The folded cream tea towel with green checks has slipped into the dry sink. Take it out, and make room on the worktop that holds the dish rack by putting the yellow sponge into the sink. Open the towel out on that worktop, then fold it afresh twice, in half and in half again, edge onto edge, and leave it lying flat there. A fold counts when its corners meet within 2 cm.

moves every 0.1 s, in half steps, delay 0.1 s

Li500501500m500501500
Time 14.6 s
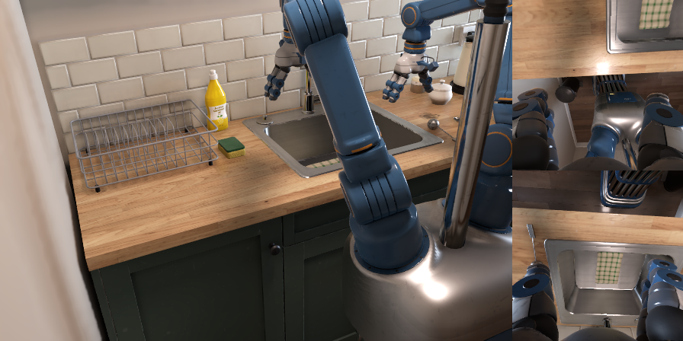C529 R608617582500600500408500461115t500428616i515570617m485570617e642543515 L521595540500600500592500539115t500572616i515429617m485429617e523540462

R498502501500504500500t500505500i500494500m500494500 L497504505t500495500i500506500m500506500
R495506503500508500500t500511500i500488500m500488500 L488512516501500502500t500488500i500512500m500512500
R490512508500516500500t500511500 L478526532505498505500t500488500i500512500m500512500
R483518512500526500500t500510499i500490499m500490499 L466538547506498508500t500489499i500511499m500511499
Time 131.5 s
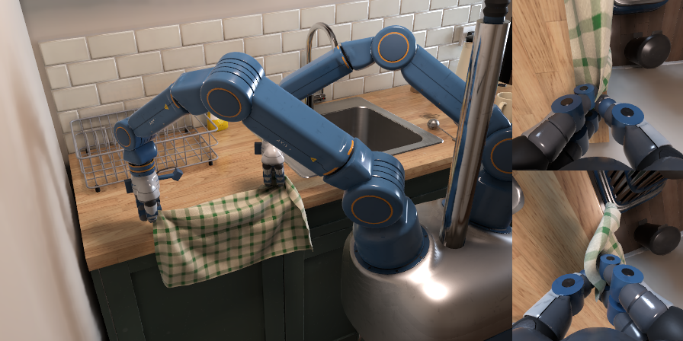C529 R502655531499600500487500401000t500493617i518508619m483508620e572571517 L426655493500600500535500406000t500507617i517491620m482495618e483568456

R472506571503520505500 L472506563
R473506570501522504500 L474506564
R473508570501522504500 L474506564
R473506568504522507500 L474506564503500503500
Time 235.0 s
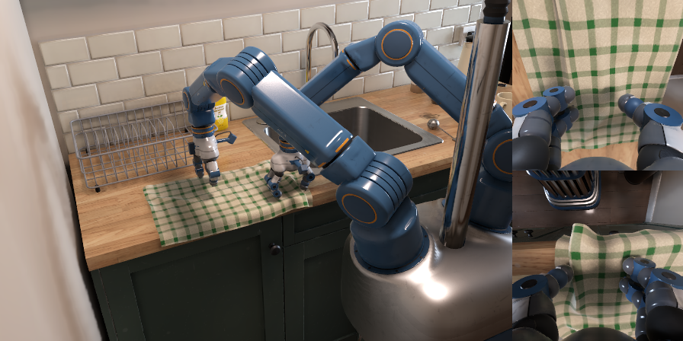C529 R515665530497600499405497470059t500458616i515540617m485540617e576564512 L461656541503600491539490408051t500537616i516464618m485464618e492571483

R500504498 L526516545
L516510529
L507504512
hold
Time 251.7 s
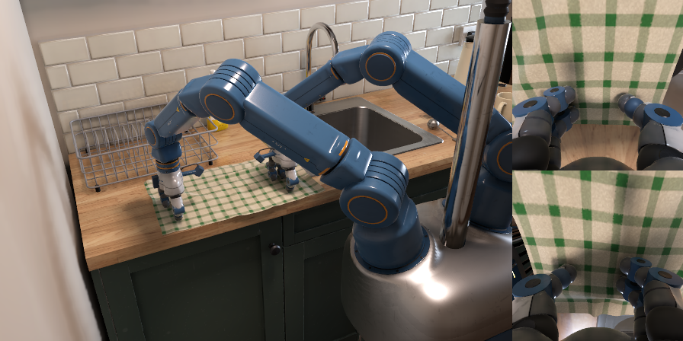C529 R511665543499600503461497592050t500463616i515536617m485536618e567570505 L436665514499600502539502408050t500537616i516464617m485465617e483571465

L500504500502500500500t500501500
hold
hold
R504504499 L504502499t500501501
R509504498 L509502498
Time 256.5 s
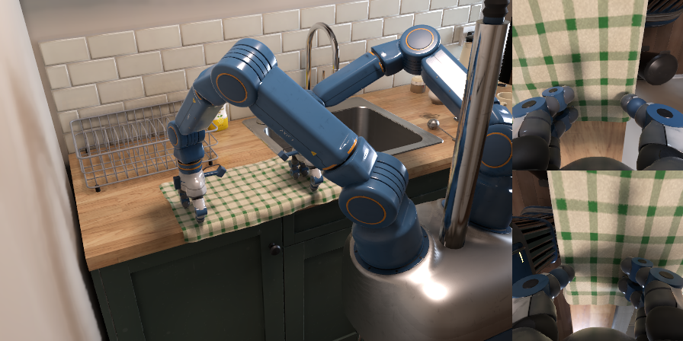C529 R529661539498600505461495592055t500460616i515537617m485539617e601574544 L451661507498600504539505408055t500540616i516463617m485463617e492558457

R527486484522500510500t500501500m500499500 L504484474522500510500
R529490484528500511500 L504490474526502511500
R528492486528502511500 L502494474530502511500
R530494487528502511500e507462471 L504494476530500511500
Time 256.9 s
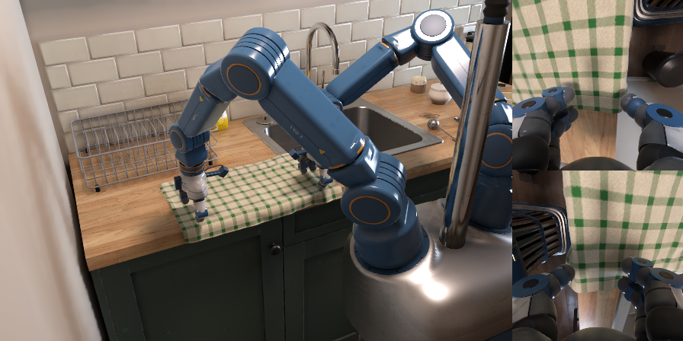C529 R535658536490597523463475589055t500461616i515538617m485538617e604563537 L452658501491597522537524410054t500539616i516463617m485463617e497552446

R530494487528500511500 L504494476528500511500
R526496488528500511500 L503496478528500511500
R524500487526500511500 L503500478526500511500
R520504486524500510500 L503506478522500510500
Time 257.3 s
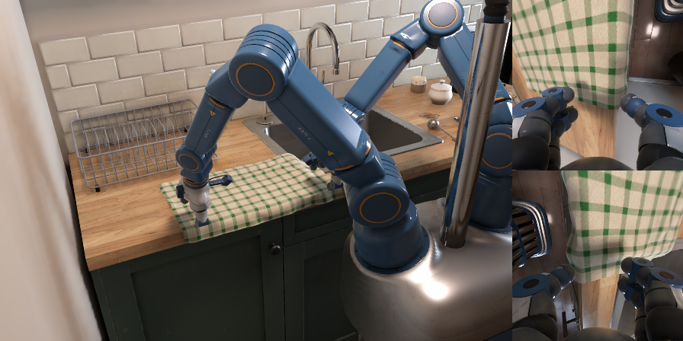C529 R541657533482589543466454582054t500461616i515538617m485538617e604557531 L453657496483589543534546418054t500539616i516463617m485463617e499551435

R515510487523500508500 L503512480520500509500
R515512487521500507500 L502514482522500510500
R515514487522500510500e465522500 L502514482526500511500
R514516487524500510500e456528502 L503512480524500510500
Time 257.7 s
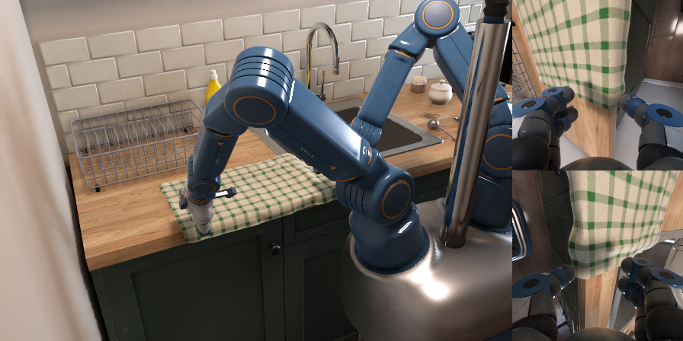C529 R545659530476578557470438572054t500461616i515538617m485538617e598559529 L454660492477579557530562427054t500539616i516463617m485463617e495562414

R511512488518500509500 L501510486518500509500
R508506494511500505500 L502506492513500505500
R502504499
hold
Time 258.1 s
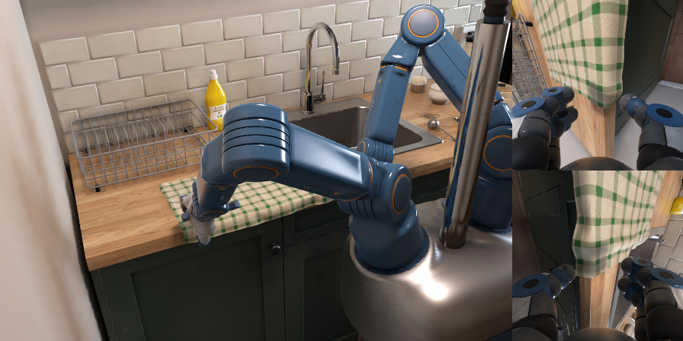C529 R546662528472570566473428564054t500461616i515538617m485538617e592562528 L455661489472569566527572436054t500539616i516463617m485463617e495571402

hold
hold
R498510500502500500500t500496500i500504500m500504500 L500510502502500500500t500504500i500496500m500496500
R494520501504500501500t500492500i500508500m500508500 L499522506t500508500i500492500m500492500
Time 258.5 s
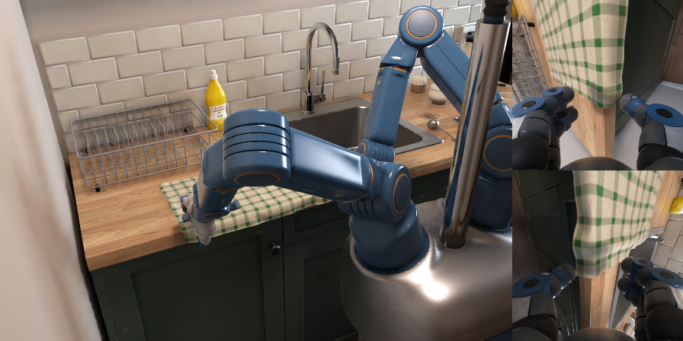C529 R546663528472569566473428564055t500460616i515538617m485538617e591563528 L455662490472569567527572436055t500540616i516462617m485462617e494573402

R489528503504500501500 L498532510503500503500
R488534505504500501500 L499534512503500503500m500494500
R490534508 L499532512
R493530513501500502500 L496530516502500500500
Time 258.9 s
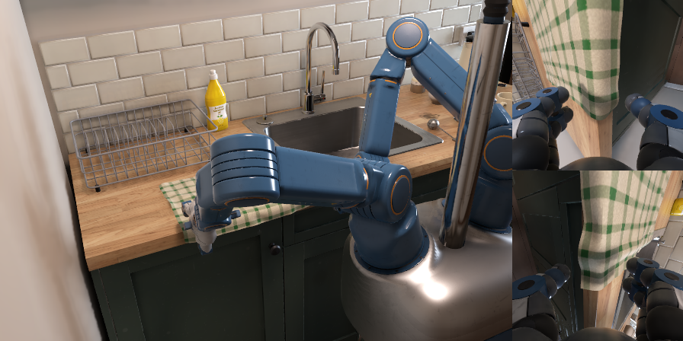C529 R544670529472567568474426562069t500453616i515545617m485545617e584570530 L454670492471567568526574438069t500547616i516455617m485455617e489581401

R493520519 L493522519
R490512522500500500500 L488512522
R490506524 L490504524
R490500524 L490500524
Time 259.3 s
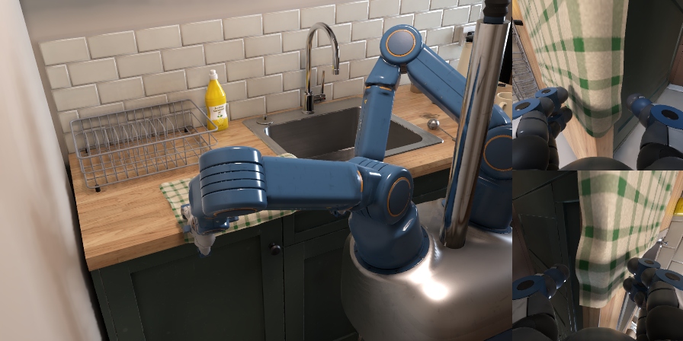C529 R542673534471567569474426562070t500453616i515545617m485546617e584573532 L452673497471567569526575438070t500547616i516455617m485455617e484585404

R494494517 L494494517
R498490508 L499490506
R500486498 L500486498
R501482494 L501482494
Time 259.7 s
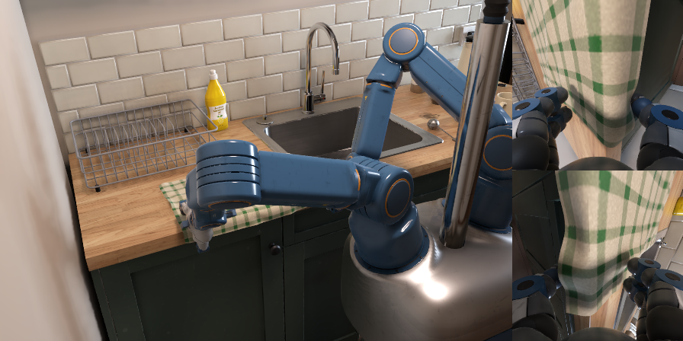C529 R541671536471567568474426562070t500453616i515545617m485546617e586571533 L451671499471567569526574438070t500547616i516455617m485455617e484584406

R501482494 L503480497
R503482497 L503482497
R503480497 L501482496
R501480494 L501480494
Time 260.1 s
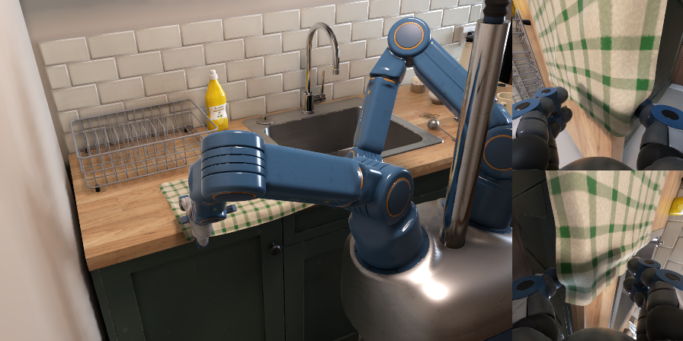C529 R541667536471567568474426562070t500453616i515545617m485546617e588568531 L452667498471567569526574438070t500547616i516455617m485455617e486580406

R501480494 L504480493
R503482495 L503482495
R503484495 L501484496
R501486496 L501488496
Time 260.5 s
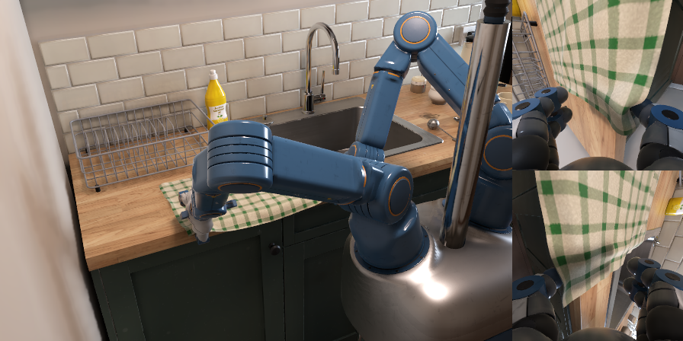C529 R542663534471567568474426562070t500453616i515545617m485546617e590565530 L452663497471567569526574438070t500547616i516455617m485455617e489576406

L500492498
hold
L500500500
hold
Rt500503500i500497500m500497500 Lt500497500i500503500m500503500
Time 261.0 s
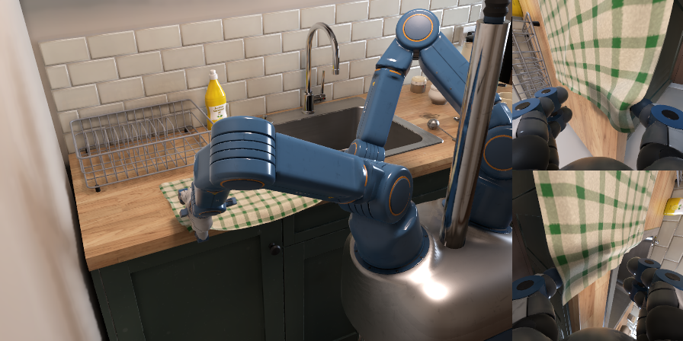C529 R542662534471567568474426562070t500453616i515545617m485546617e591564529 L452662497471567569526574438070t500547616i516455617m485455617e490575405

Rt500505500i500495500m500495500 L500500498t500495500i500505500m500505500
R500500498 Lt500495500
Rt500505500i500495500m500495500 L503500497t500495500i500505500m500505500
R503500497t500505500i500495500m500495500 L503500497t500495500i500505500m500505500
Rt500505500i500495500m500495500 L501500496t500495500i500505500m500505500
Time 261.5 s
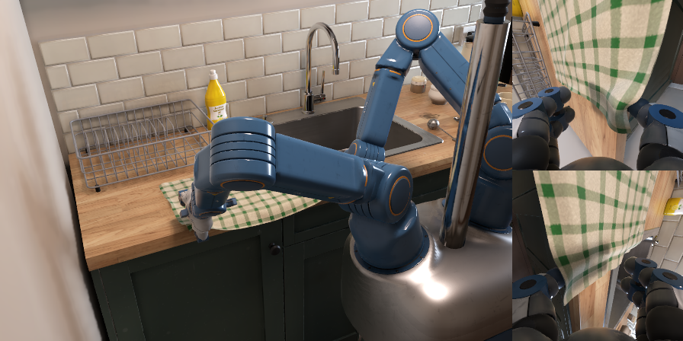C529 R542662534471567568474426562060t500458616i515541617m485541617e591564529 L452662496471567569526574438060t500542616i516460617m485459617e490575405

R500502498t500505500i500495500m500495500 L501500496t500495500i500505500m500505500
R500502498t500505500i500495500m500495500 L503502497t500495500i500505500m500505500
R501500496t500505500i500495500m500495500 Lt500495500i500505500m500505500
R501500496t500505500i500495500m500495500 L501500496t500495500i500505500m500505500
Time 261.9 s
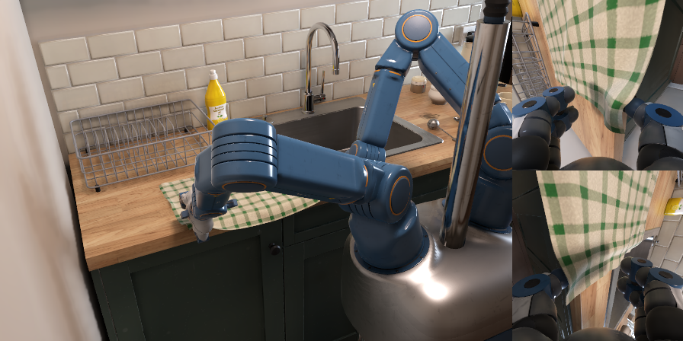C529 R542663533471567568474426562050t500463616i515535617m485536618e590564529 L453663496471567569526574438050t500537616i516465617m485464617e490576404

Rt500505500i500495500m500495500 L501500496t500495500i500505500m500505500
R503500497t500505500i500495500m500495500 L501500496t500495500i500505500m500505500
R503502497t500505500i500495500m500495500 L501500496t500495500i500505500m500505500
Rt500505500i500495500m500495500 L503502497t500495500i500505500m500505500
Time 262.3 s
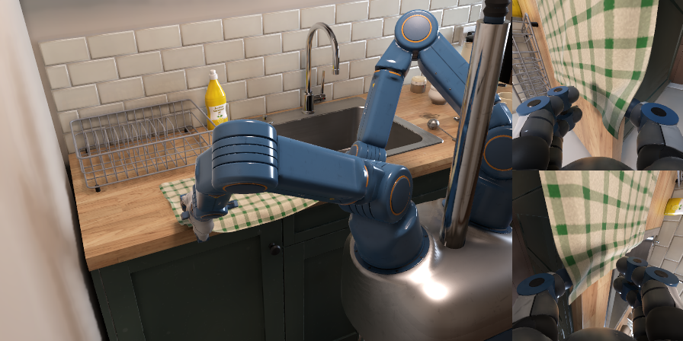C529 R543663533471567568474426562040t500468616i515530617m485531618e590564529 L453663495471567569525574438040t500532616i516470618m485470617e490576403

R500500498t500505500i500495500m500495500 L501502496t500495500i500505500m500505500
R501500496t500505500i500495500m500495500 L501500496t500495500i500505500m500505500
Rt500505500i500495500m500494500 L501500496t500495500i500506500m500505500
R500500498t500505500i500495500m500494500 L503500497t500495500i500506500m500505500
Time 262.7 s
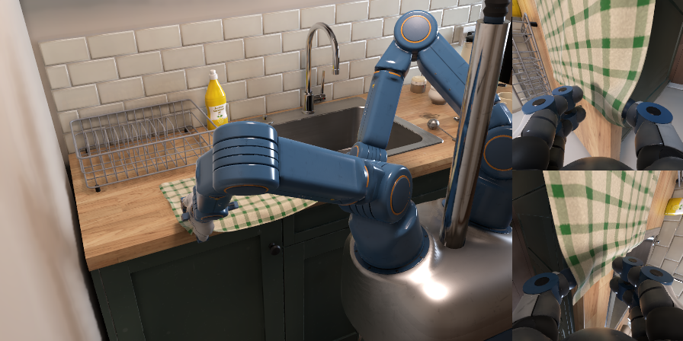C529 R543663532471567568474426562031t500473616i515526618m485526618e589565529 L453663494471567569526574438031t500527616i516474618m485474617e491576403

R500502498t500505500i500494500m500494500 L503500497t500495500i500506500m500505500
R501502496t500505500i500494500m500494500 L501502496t500495500i500506500m500505500
Rt500505500i500494500m500494500 L501502496t500495500i500506500m500505500
R503500497t500505500i500494500m500494500 L501500496t500495500i500506500m500505500
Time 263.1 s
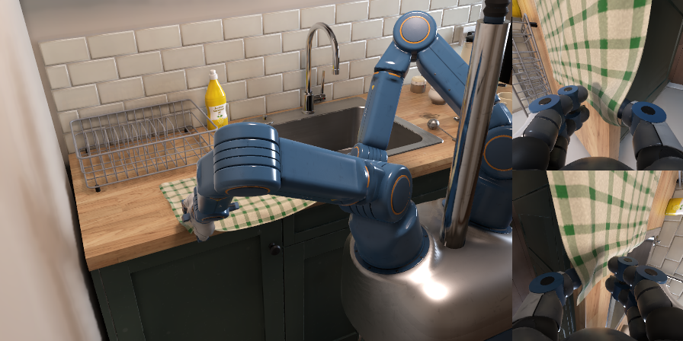C529 R543664532471567568474426562018t500479616i515520618m485520618e589565529 L454664493471567569526574438019t500521616i516481618m485479617e491576402

Rt500505500i500494500m500494500 L503500497t500495500i500507500m500505500
R500500498t500506500i500493502m500492502 Lt500495500i500508502m500506500
R500500498t500506500i500492502m500492502 L501502496t500495500i500508501m500506501
R500500498t500506500i500492500m500492500 L501502496t500495500i500508500m500507503
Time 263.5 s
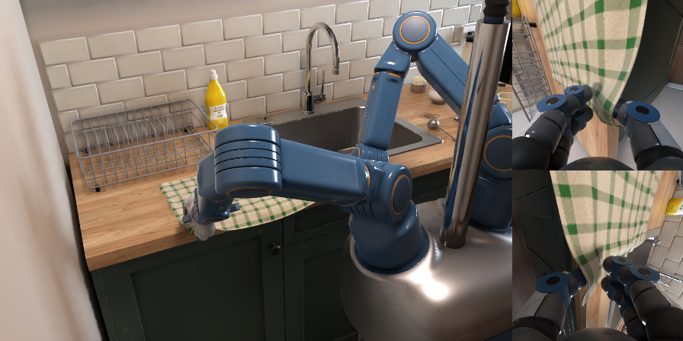C529 R543664531471567568474426562009t500484616i515515619m485515619e589565529 L454664493471567569526574438009t500517616i516486619m485484618e491576402

R501500496t500506500i500492499m500492498 Lt500495500m500508501
R500500498t500506499m500493497 Lt500494500i500505498
Rt500506499i500496498 Lt500494500m500508497
Rt500506499 Lt500494500
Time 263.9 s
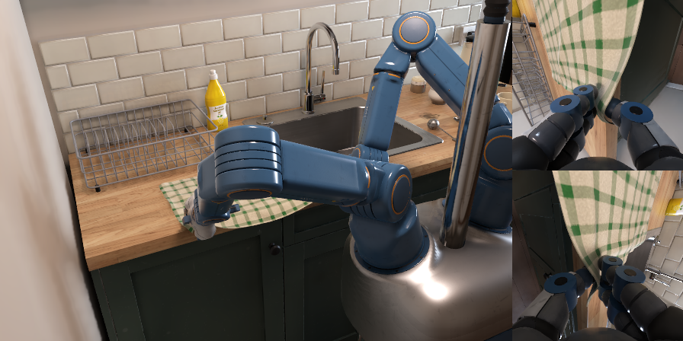C529 R543664531471567568474426562000t500490616i515508620m485507619e588565529 L454664492471567569526574438000t500511616i516493619m485490620e491577401

Rt500504500i500498499 Lt500494499
Rt500501499i500501500 Lt500498499
L500500498t500496498i499499501m500501500
Rt500505497i499498499m501500500 Lt500491494i499505498m500506497
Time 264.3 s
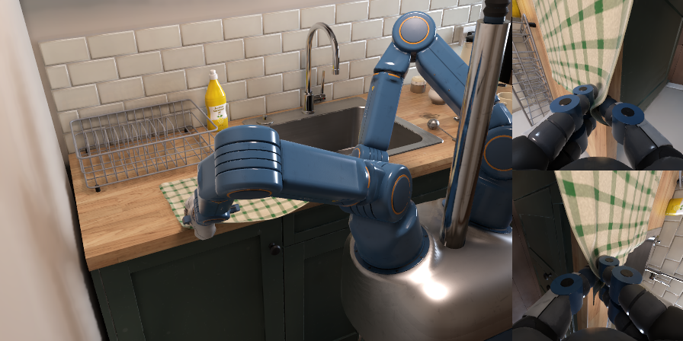C529 R543664531471567568474426562000t500492618i516507619m484508620e588565529 L454664492471567569526574438000t500508618i516492620m485491620e491577401

Rt500512493i499493496m501495497 Lt500485490i499510495m500511494
Rt500517489i499489494m501490494 Lt500482487i500514492m500515492
Rt500519487i500487492m500487493
hold
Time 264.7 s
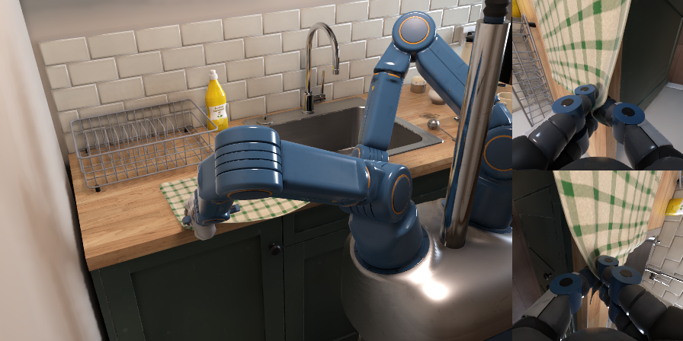C529 R543664531471567568474426562000t500493617i516506619m484508619e588565529 L454664492471567569526574438000t500507616i517493619m484492619e491577401

Ri499487492
Rt500517488m502487493
Ri498486491
hold
hold
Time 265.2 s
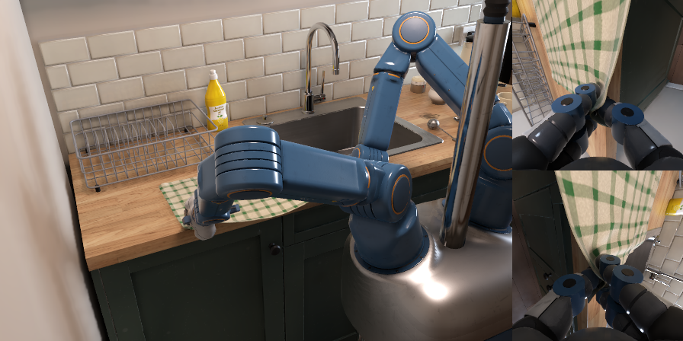C529 R543664531471567568474426562000t500496616i517507619m481505618e588565529 L454664492471567569526574438000t500506616i518495618m484492620e491577401

hold
R499494504498500500500 L499492504498500500500
R496484509494500499500 L496482509495500497500
R494472517491500496500 L493472519491500496500
R490462524487500495500 L489462526487500495500
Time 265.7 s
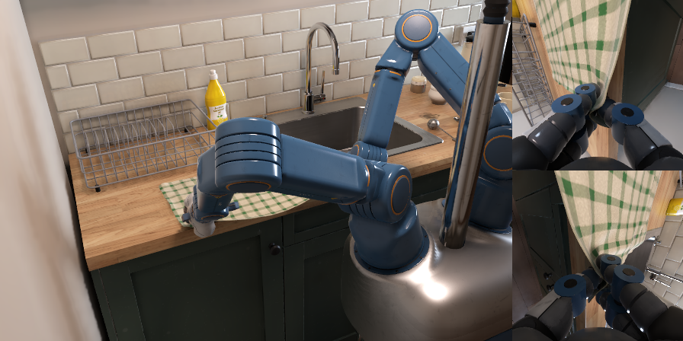C529 R543661532472569566473428564000t500496616i517507619m481505618e593562529 L453662494473569567527572436000t500506616i518495618m484492620e492570407

R487456530483500494500 L486456532483500494500
R486454532482500491500 L486456534481500493500
R486458532482500491500 L488458534482500491500
R486464532481500493500 L486460532482500491500
